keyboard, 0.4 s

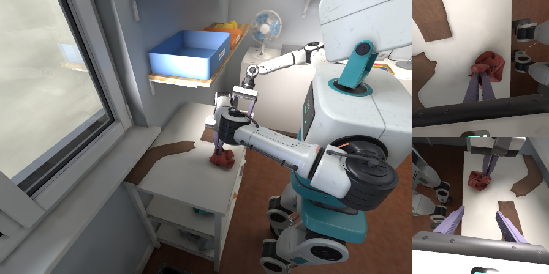R 149 647 867, -31 77 -56, -87 0 49, 90. L 43 699 693, -6 98 -19, 93 -1 -36, 8. Base. Camera 1545, -2 66 75, 100 2 0

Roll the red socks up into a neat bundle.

R> d1 L> f2 x1
